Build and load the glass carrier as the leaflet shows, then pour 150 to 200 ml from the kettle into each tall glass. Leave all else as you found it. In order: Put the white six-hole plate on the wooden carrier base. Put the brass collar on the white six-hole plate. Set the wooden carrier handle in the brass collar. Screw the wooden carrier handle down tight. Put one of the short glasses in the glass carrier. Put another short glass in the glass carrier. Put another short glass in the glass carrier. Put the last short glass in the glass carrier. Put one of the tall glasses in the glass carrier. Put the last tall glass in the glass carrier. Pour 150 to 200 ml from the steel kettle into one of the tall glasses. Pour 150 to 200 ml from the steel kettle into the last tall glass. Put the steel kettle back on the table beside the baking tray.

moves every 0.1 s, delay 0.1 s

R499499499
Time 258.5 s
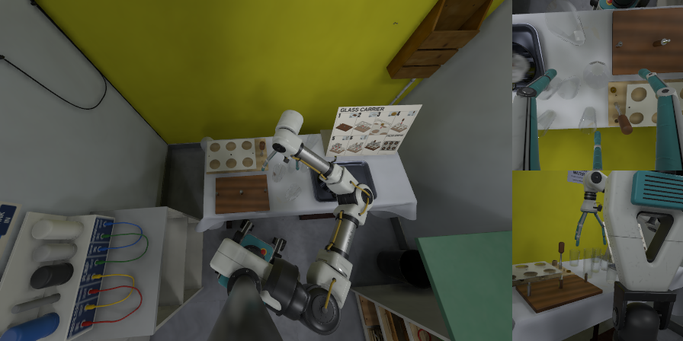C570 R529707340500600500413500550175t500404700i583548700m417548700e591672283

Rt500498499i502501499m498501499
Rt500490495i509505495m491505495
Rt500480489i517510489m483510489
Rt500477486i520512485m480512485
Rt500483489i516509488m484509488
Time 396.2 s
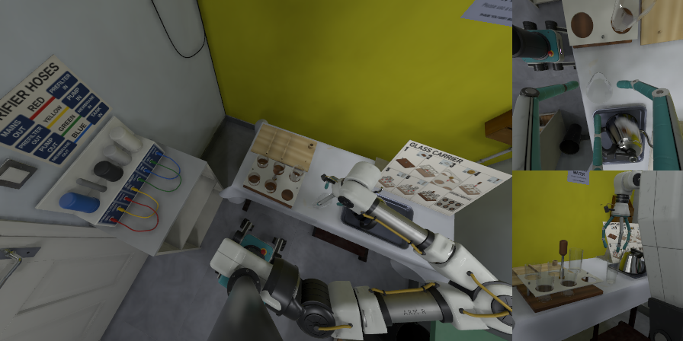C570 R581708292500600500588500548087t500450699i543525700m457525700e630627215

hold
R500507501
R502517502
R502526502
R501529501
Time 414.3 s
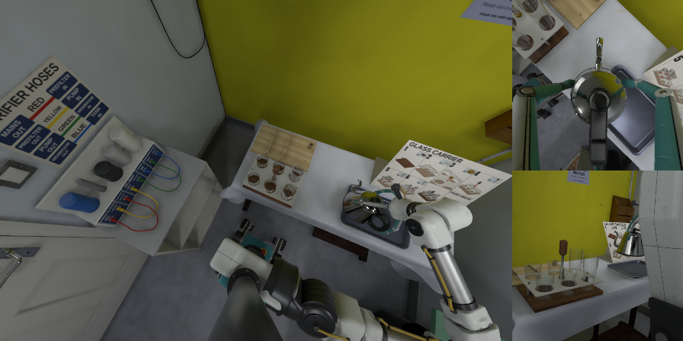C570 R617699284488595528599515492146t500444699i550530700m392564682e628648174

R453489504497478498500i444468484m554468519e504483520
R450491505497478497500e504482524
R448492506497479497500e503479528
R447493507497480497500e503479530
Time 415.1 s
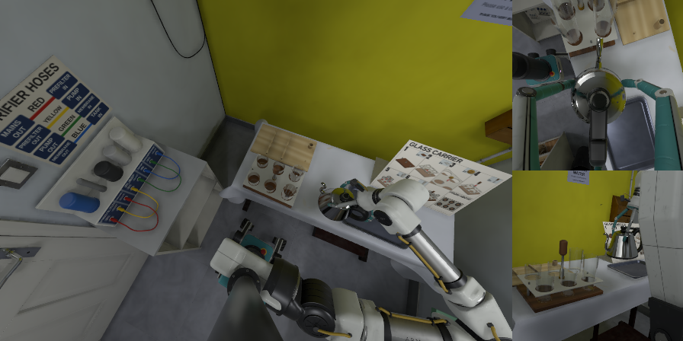C570 R588698288484597516593510534146t500445699i549530700m392564682e631636191

R459495505498486497500e497482530
R465495504498488498500e496485528
R472495503498490498500e497488521
R478494502498492498500e498491516
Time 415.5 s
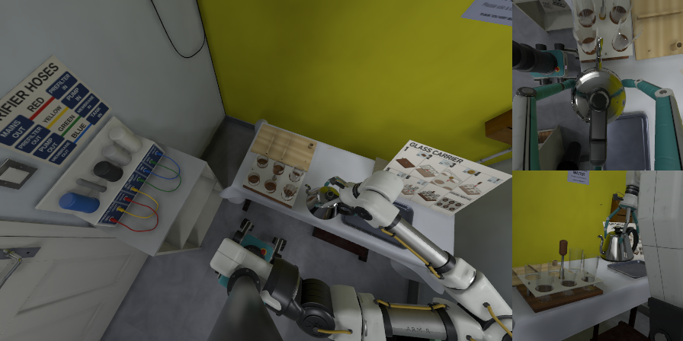C570 R574698289485598509586509550146t500445699i549530700m392564682e630628204

R483494501499494499500e497493512
R487494501e498495507
R492495500500498499500e499498504
R495495500t499542493m553468519e500500501
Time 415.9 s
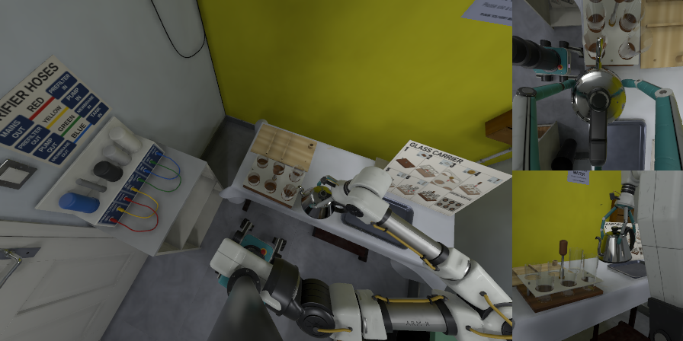C570 R569698290485599507583508556146t500445699i549530700m392564682e629625208

Re500501500
hold
hold
hold
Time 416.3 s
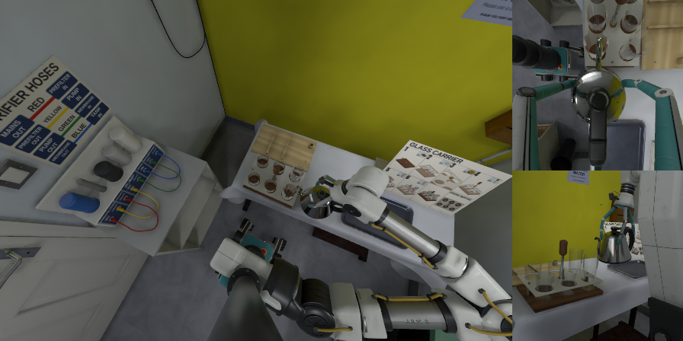C570 R568698290486599507582508556146t500444699i549530700m392563682e629626209

hold
Rt499542493i444469484m553469518
hold
R498494498499498499500
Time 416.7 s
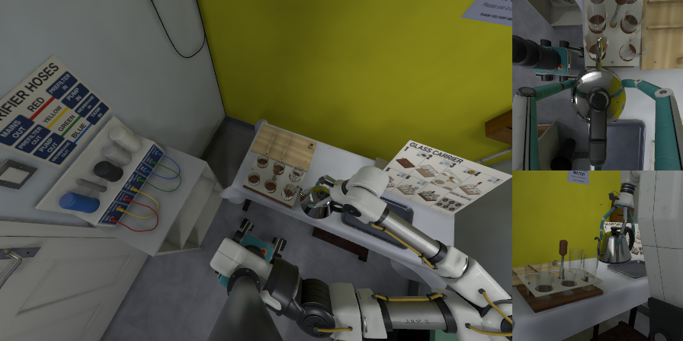C570 R568698290486599507582508556146t500444699i549530700m392563682e629626209

R498493498498496497500
R497494498497496495500
R497495499496498493500
R497496499496499491500
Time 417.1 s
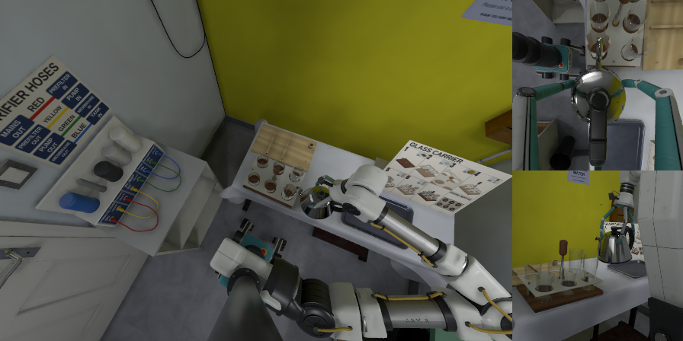C570 R568697290487599505581507558146t500444699i549530700m392563682e629624211

R496495500496500490500
R496495500496500490500t499542493i445469484m552470518e491485519
R495494501496500490500e491485519
R496494501496500491500e490485518
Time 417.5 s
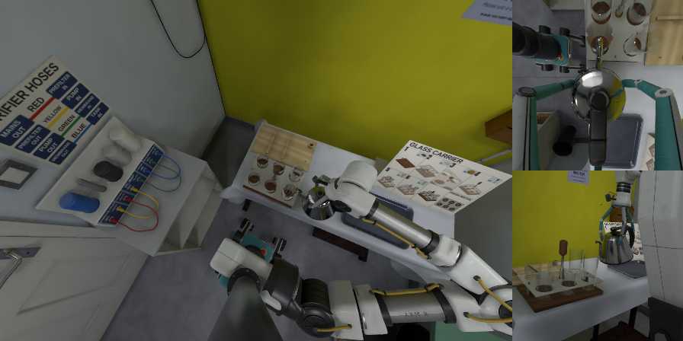C570 R568698289498600500581502559146t500444699i549530700m393564682e626619219

R496494500496500490500t499542493m554469518e490486519
R497494500495500490500e490487519
R497493500495500490500e489487519
R497493500496500491500e489488517
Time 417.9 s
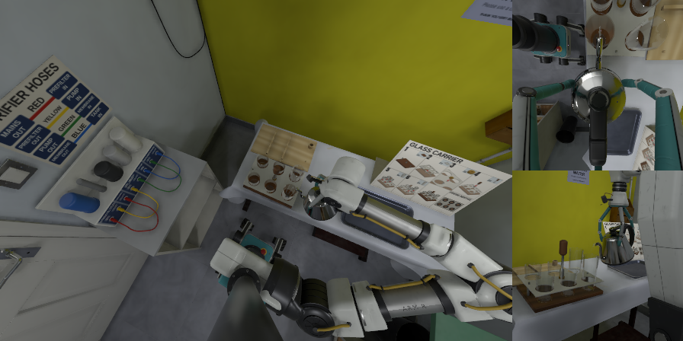C570 R568698289507600496581497559146t500444699i550530700m393564682e623616224

R497492500497500492500e490489514
R497493499497500493500t499542493i444470485m554467518e492491511
R497493499t500547491i442465483m561462518e493493508
R497494500498500496500e495495506
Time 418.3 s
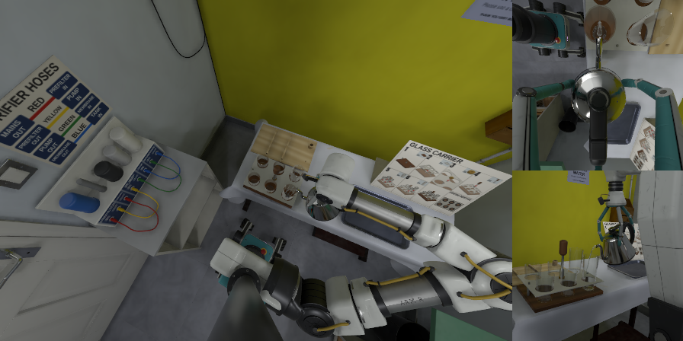C570 R569697289516598491580493559146t500444699i550530700m393564682e619611230

R497494500499500496500e496496505
R497494500e498498503
Re499500502
R498494500499500498500e499498501
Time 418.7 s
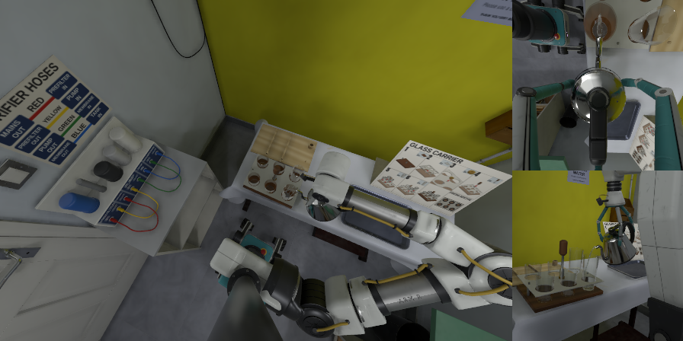C570 R569697289518598490580491559146t500444699i550529700m394564682e618610232

Re499498501
hold
hold
hold
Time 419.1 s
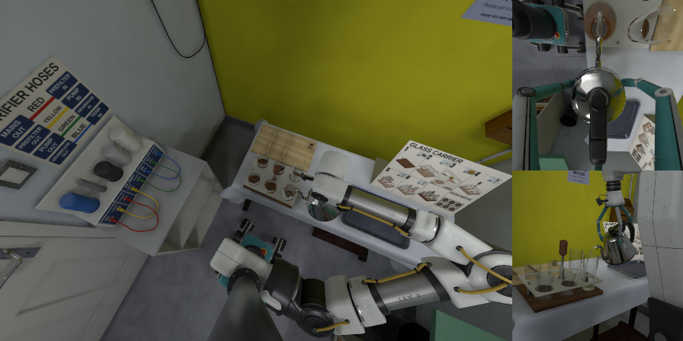C570 R569697289519598489580491559146t500444699i550529700m394564682e618610232

R497494500
R497494500500500498500
hold
hold
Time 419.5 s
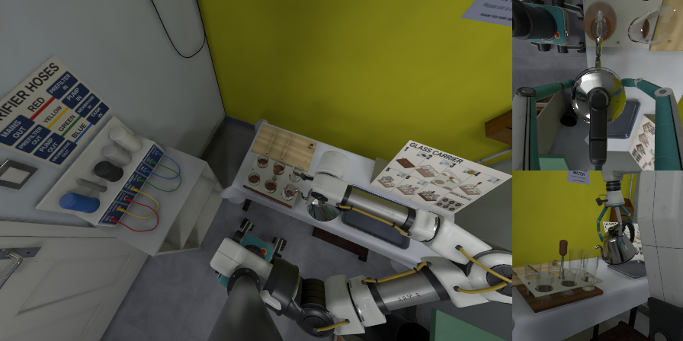C570 R569697289520597489580491559146t500444699i550529700m394564682e617610233

R498495500499500498500
hold
R497495500
R497494499
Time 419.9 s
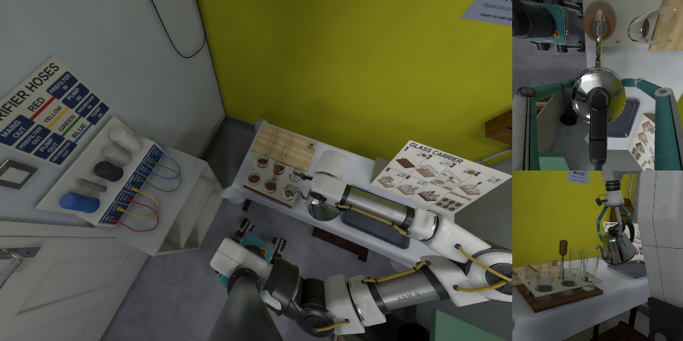C570 R569697289520597489580490559146t500444699i550529700m394564682e617610234

hold
hold
hold
hold
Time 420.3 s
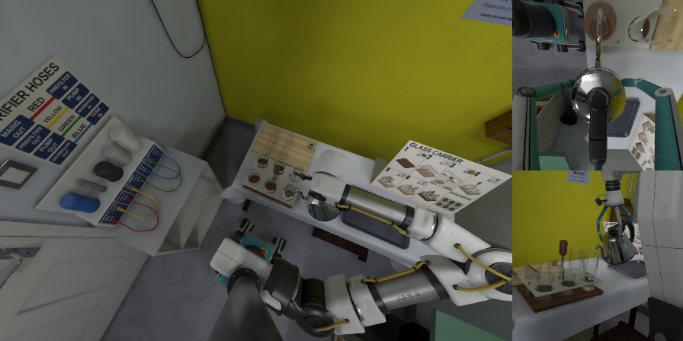C570 R568696289520597489580490559146t500444699i550529700m394564682e617609234

R497494500
R497494500499500498500
hold
hold
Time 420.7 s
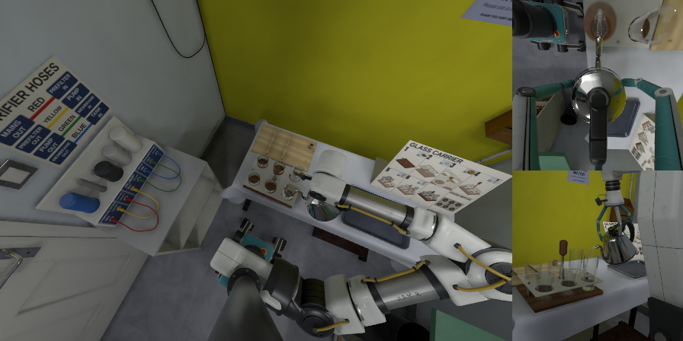C570 R568696289521597488580490559146t500444699i550529700m394564682e617609234

hold
R498496499
hold
R497495499500500498500
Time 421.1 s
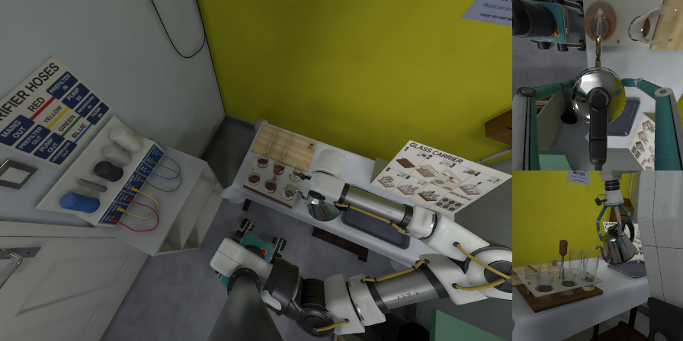C570 R568696289521597488580490559146t500444699i550529700m394564682e616609234

hold
hold
hold
R498495500
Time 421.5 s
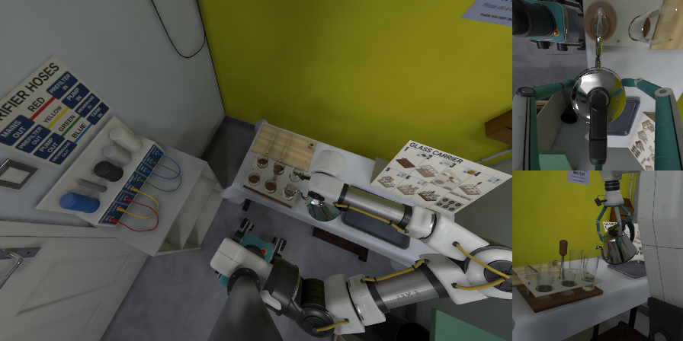C570 R568696289522597488580489559146t500444699i550529700m394564682e616609235

hold
hold
R498495500499500498500
hold
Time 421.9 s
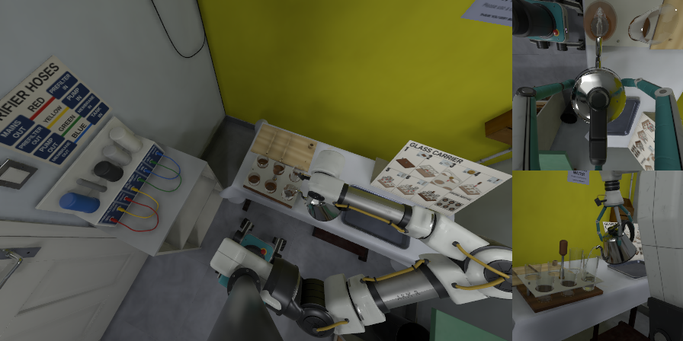C570 R568696289522597488580489559146t500444699i550529700m394564682e616609235

hold
hold
hold
hold
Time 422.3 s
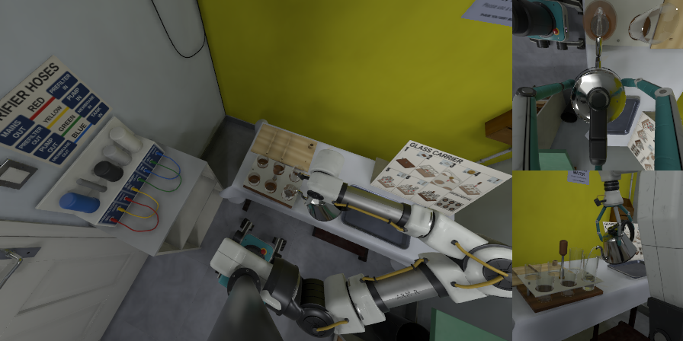C570 R568696289523597487580489559146t500444699i550529700m394564682e616609235

R497495499
hold
hold
hold
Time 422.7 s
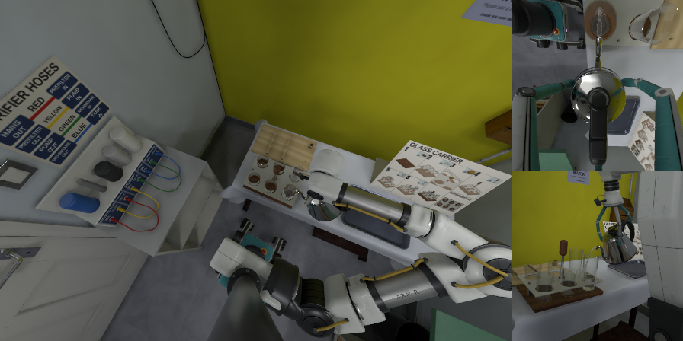C570 R568696289523597487580489559146t500444699i550529700m394564682e616609235

hold
R498495500500500498500
hold
R497494500499500498500
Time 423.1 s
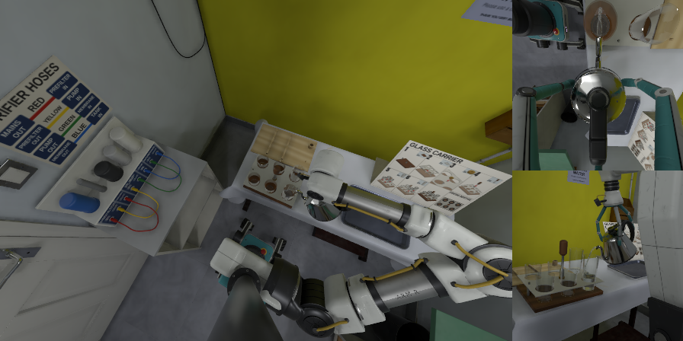C570 R568696289523597488580489559146t500444699i550529700m394564682e616609236

hold
hold
hold
hold
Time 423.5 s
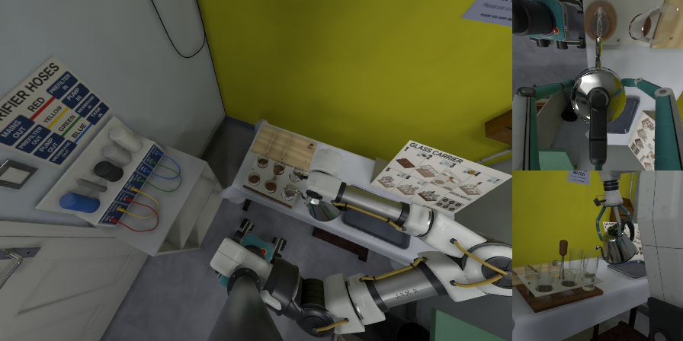C570 R568696289524596487580488559146t500444699i550529700m394564682e615608236

hold
R497495500500500498500
hold
hold
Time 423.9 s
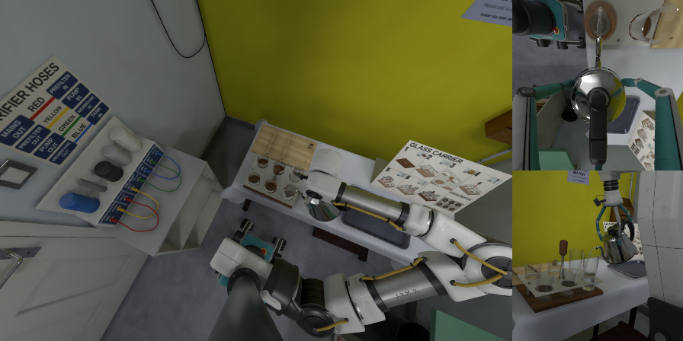C570 R568696289524596487580488559146t500444699i550529700m394564682e615608236

R498495500
hold
hold
hold
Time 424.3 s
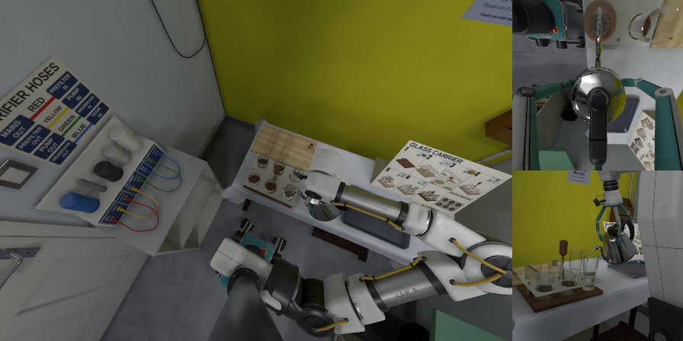C570 R568696289525596487580488559146t500444699i550529700m394564682e615608237

R497495499499500498500
hold
R498495500
hold
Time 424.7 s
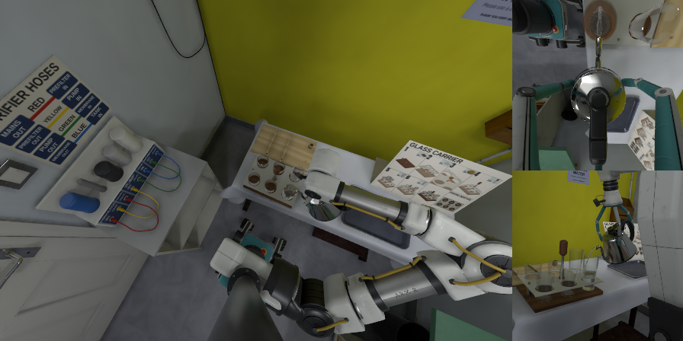C570 R568696289525596486579487559146t500444699i550529700m394564682e614608237

hold
hold
hold
hold
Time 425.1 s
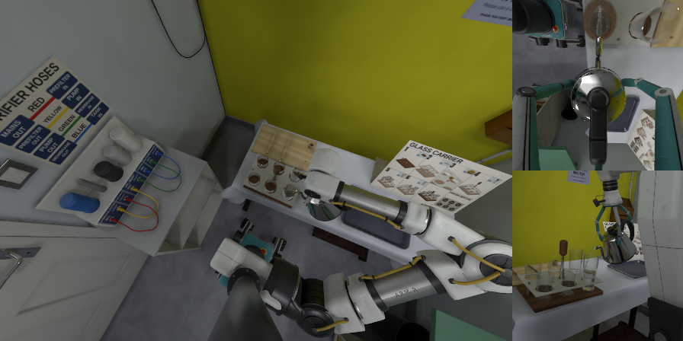C570 R568696289525596486579487559146t500444699i550529700m394564682e614608237

R497495499
hold
R497494500499500498500
R497494500
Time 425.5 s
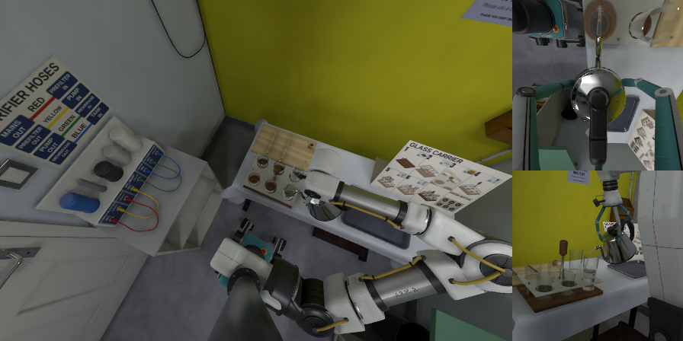C570 R568696289525596486579487559146t500444699i550529700m394564682e614607238

hold
hold
R498495499
hold
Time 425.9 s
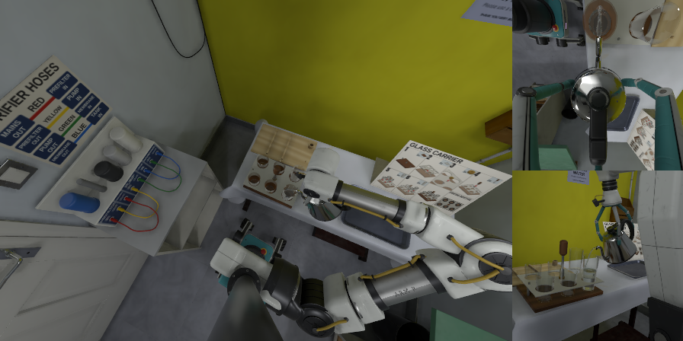C570 R568695289526595486579487560146t500444699i550529700m394564682e614607238

hold
hold
hold
R499497499502500502500
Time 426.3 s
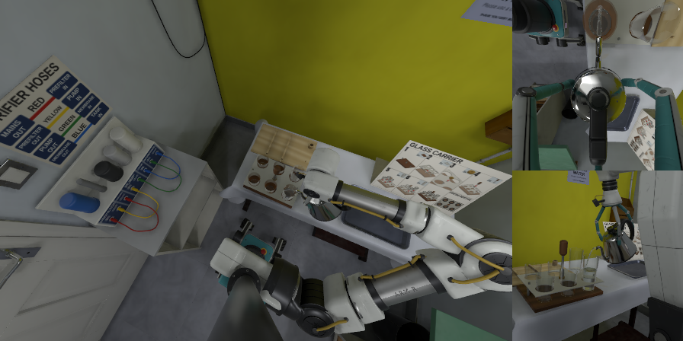C570 R568695289526595486579487560146t500444699i550529700m394564682e614607238

R499499499503500506500
R500500498505500509500
R500500498505500510500e521516472
R501498498505500511500
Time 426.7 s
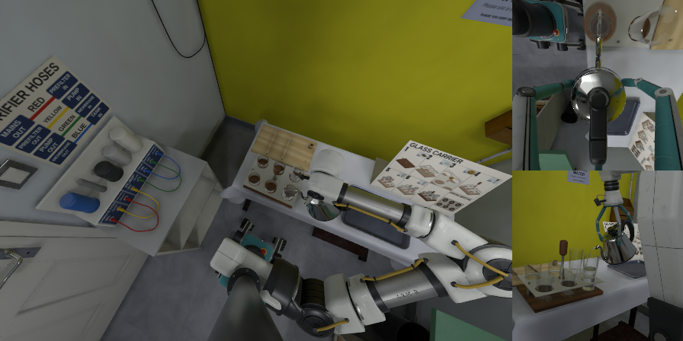C570 R568697289521597488580490559146t500444699i550529700m394564682e617610234

R502498498505500511500e519518470
R502497498505500509500
R501497498504500508500
R500496498503500506500
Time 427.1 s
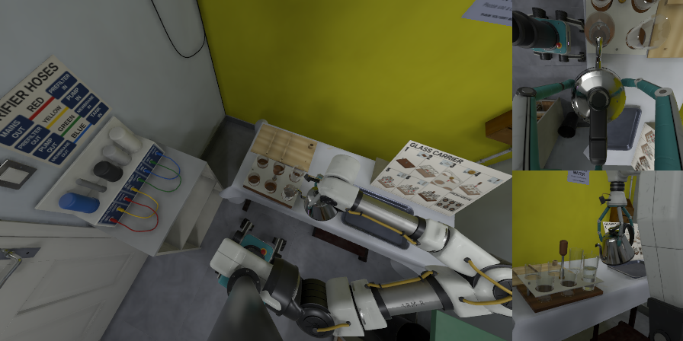C570 R568697289507600495581497559146t500444699i550529700m394564682e623616223

R500496500502500504500
R502495505
R504495512e502503501
R508494521e499501508
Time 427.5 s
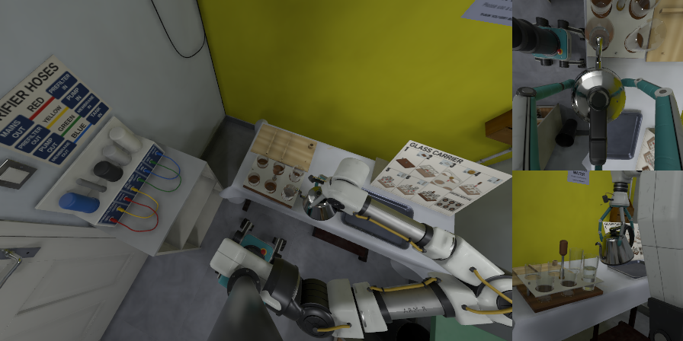C570 R568698289502600498581500559146t500444699i550529700m394564682e625618221

R511494528e498501512
R513495533e497502516
R514496535e497502517
R515496535e496502518
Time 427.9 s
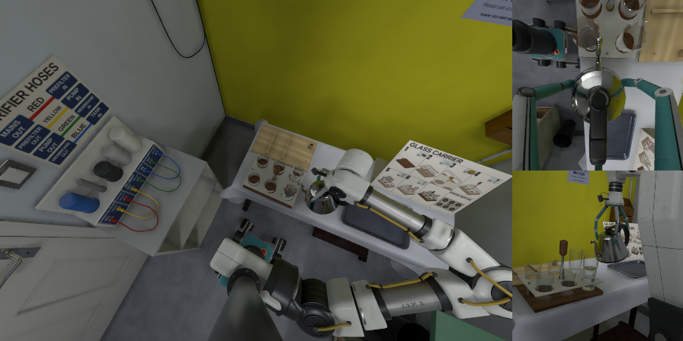C570 R572697297502600498581500559146t500444699i550529700m394564682e624618225

R515494535e496503518
R513495531e496502516
R511495527e496502514
R507495519e497501510
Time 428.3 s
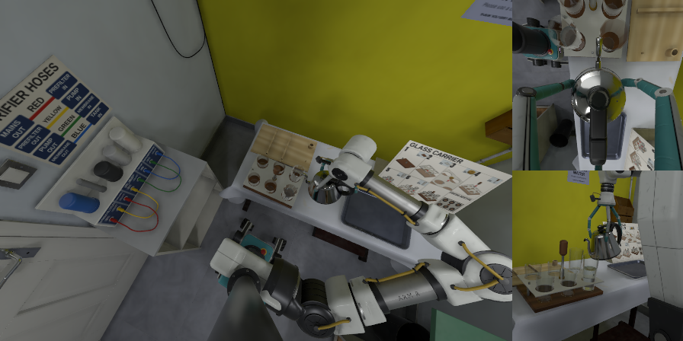C570 R577698308502600497581500559146t500444699i550529700m394564682e623619231

R504495512e498501507
Re500501502
hold
hold
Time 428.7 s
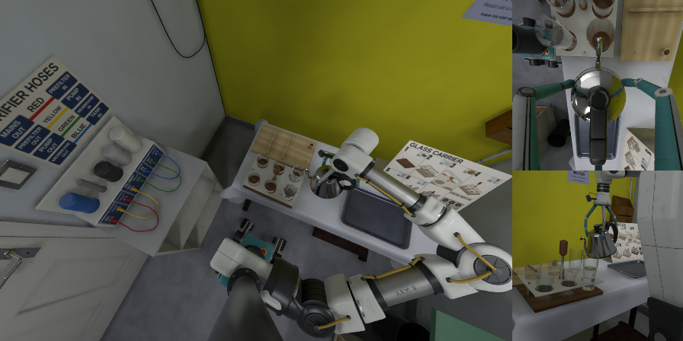C570 R580698314502600497581500559146t500444699i550529700m394564682e622620234

R498495500
hold
hold
R498495500500500500500
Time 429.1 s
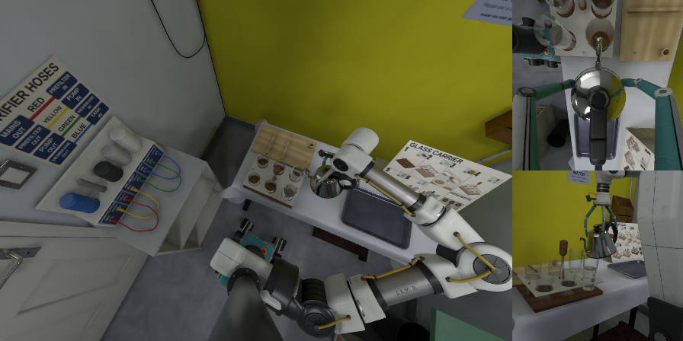C570 R580698314502600498581500559145t500444699i550529700m394564682e622620235

hold
hold
hold
hold
